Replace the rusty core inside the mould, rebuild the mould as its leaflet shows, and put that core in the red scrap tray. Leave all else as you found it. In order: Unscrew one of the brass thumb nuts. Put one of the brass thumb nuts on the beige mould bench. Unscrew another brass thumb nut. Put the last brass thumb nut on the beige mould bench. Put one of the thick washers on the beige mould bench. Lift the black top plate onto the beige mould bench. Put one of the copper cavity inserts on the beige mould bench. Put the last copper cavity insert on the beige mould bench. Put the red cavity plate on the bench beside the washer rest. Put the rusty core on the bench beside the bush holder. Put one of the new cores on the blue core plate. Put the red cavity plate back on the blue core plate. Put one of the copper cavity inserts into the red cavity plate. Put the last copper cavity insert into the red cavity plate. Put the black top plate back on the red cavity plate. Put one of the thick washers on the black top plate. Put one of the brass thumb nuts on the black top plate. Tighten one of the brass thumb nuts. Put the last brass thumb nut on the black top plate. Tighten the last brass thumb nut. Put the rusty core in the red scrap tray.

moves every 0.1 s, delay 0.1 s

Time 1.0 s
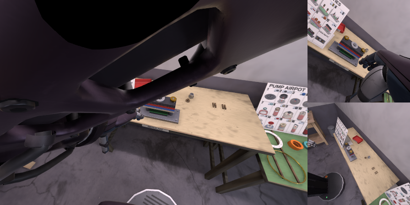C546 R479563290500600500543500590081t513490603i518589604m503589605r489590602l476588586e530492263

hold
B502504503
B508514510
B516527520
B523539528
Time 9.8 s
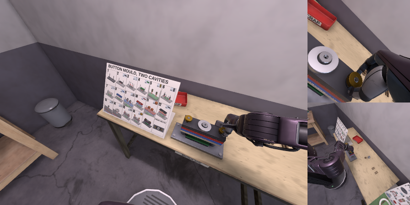C546 R572606313500600500544500590017t512519604i513559605m505537557r492533551l482533546e606534248

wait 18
Rt500503500i500497500
Rt500501500i500499500
Rt500498500i500502500
Rt500496500i500504500
Rt500496500i500504500
Rm500500501r500500501l500500501
Rm500500504r500500502l500499502
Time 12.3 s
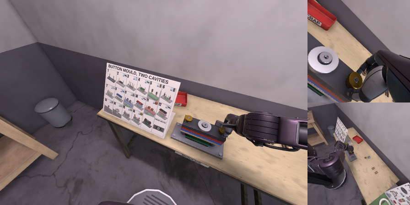C546 R572606313500600500543500590022t512515604i512563605m505537556r492534550l482534545e606534248

Rm500500505r500500504l500499503
Ri500501500m500500504l500499503
Rm500500503
Rr500500501
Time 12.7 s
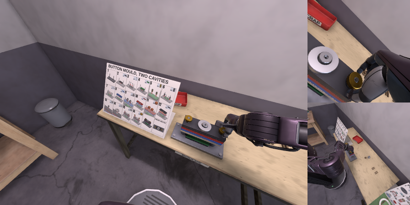C546 R572606313500600500543500590024t512514604i512565605m505537561r492534554l482533548e606534248

Rr500500501l501500501
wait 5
R499500500500507500500
R499500500500519500500
R499500500500530500500
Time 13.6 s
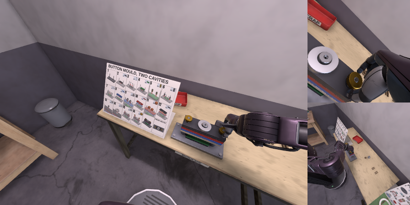C546 R572606313500600500546500589025t512514604i512565605m505536562r492534555l483533550e606534249

R498500500500534500500
R498499500500534499500
R498500500500533499500
R499499500500533499500
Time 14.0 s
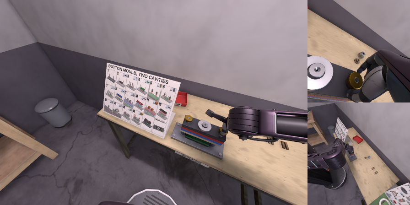C546 R572606313500600500577500563025t512514604i512565605m505536562r492534555l483533550e601534258

R499499500500534500500
R499499500500535500500
R499499500500530500500
R499499500500518499500
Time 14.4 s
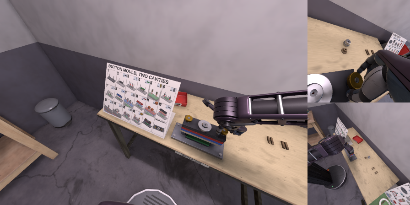C546 R572606312500600500597500523025t512514604i512565605m505536562r492534555l483533550e589525269

R499499499
hold
hold
hold
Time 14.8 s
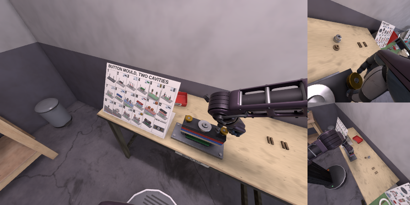C546 R572606312501600500600499507025t512514604i512565605m505536562r492534555l483533550e585522271

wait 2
Rt500505500i500495500
hold
Rt500505500i500494500
Rt501500500i500494500
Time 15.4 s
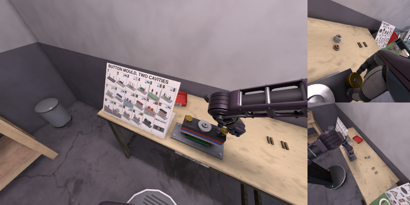C546 R572606312501600500600499507020t512517605i512562605m505536562r492534555l483533550e585522271

Ri500494500
Rt501503499i501496499
Rt501509499i502493498m500500498r500500498l500500498
Rt501510498i502492497m500500497
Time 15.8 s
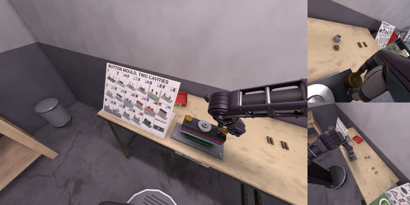C546 R572606312501600500600499507018t513517604i513558605m505536562r492534555l483533550e585522271

Rt501510498i501491498r500500497
Rm500500497l501500498
Rt501510498r500500498
Ri501490498m500500497r500500498l501500498
Rr500500498l500500498
Rm500500497r500500498l500500498
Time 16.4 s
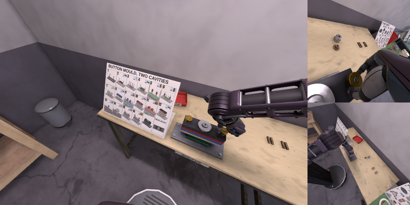C546 R572606312501600500600499507017t513519604i513558605m505537557r492534551l483533546e585522272

Rr500500498
Rt501511498i502489497m500500498r499501498l500501499
Rm500501498l500501499
hold
Rr500501499l500501499
Ri501489497
Rt501512497r500501499
Ri501488497r500501499
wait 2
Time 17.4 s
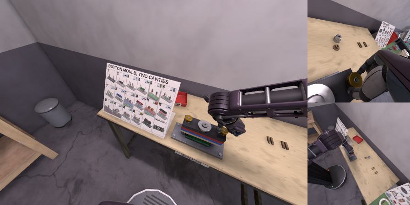C546 R572606312501600500600499507017t512519604i512558605m505538553r492536547l482535543e585522272

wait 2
R499499500500498500500
R499499500500492500500
R499499500500486500500
R499499500500483500500
R499499500500482500500t500510498i502490498l500501500
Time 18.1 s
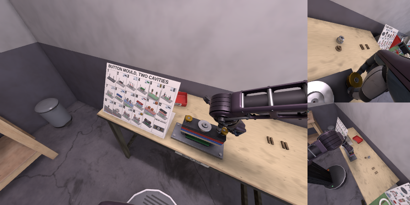C546 R572606312501600500599499516017t513519604i512558605m505538553r492536547l482535543e586522270

R499499500500482500500t499506499i501494499
R499499500500482500500t498505499i501495499m500500501r500500501l500500501
R499499499500483500500m500500502r500499502
R499499499500483500500m500500503l501499502
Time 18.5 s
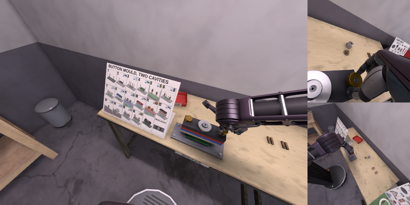C546 R572606312501600500592499539017t513518604i512558605m505538553r492536547l482535543e589522267

R499499499500483500500
R498499500500482500500
R498500500500482500500
R499500500500482500500
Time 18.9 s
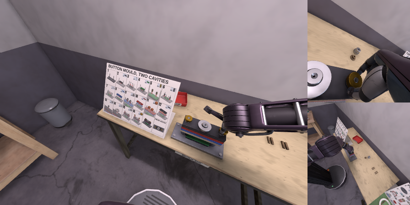C546 R572606313500600500581500559017t513518604i512558605m505538556r492535549l482534545e593522262

R499499500500483500500
R499499499500483500500
R499499500500483500500
R499500500500483500500
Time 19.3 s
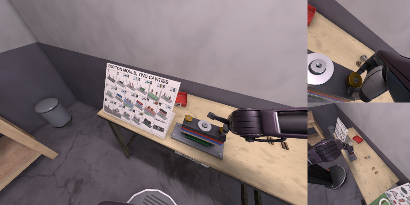C546 R572606313500600500565500576017t512518604i512558605m505538556r492535549l482534545e596522257

R498499500500483500500
R498499499500485500500
R499499499500490500500
hold
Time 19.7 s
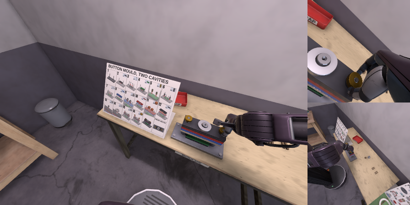C546 R572606313500600500547500589017t512519604i512559605m505538556r492535549l482534545e599523252

hold
R498500500
R499499500t500504500r500500501
Rt500502500i500498500
R499499499t500499500i500501500r500500499
Rt500497500i500503500r500500499
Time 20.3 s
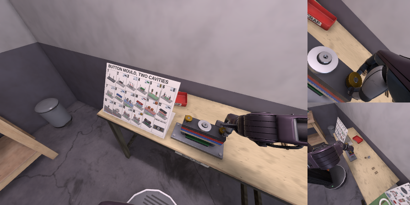C546 R572606313500600500543500590018t513518604i512559605m505538556r492535550l482534545e600523251

Rt500495500i500505500
Rt500497500
Rt500498500i500503500m500499502r500500502l500500501
Rm500499504r500499504l500500502
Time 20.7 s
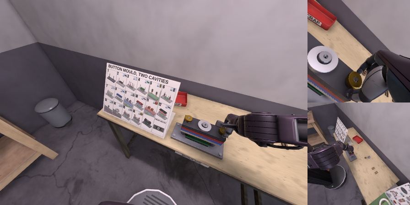C546 R572606313500600500543500590024t512514604i512564605m505538556r492535549l482534545e600523251

Rm500500505l500500503
Rm500500504r500499504l500500501
Rr500500502l500500501
Rr500500502l500499502
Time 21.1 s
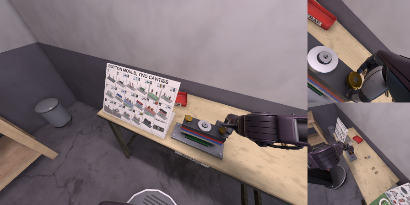C546 R572606313500600500543500590025t512514604i512565605m505537561r492534554l482534547e600523251

Rm500500501
Rl500499502
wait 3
R499500500500505500500
R499500500500516500500
R498500501500528500500
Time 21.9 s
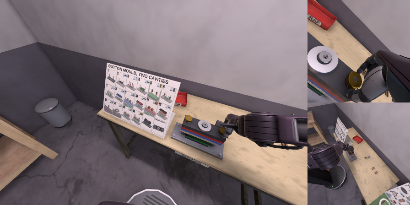C546 R572606313500600500545500589025t512514604i512565605m505537562r492534555l482533550e600523252

R498499501500534499500
R498499501500535499500
R499499500500535499500
R499500499500535500500
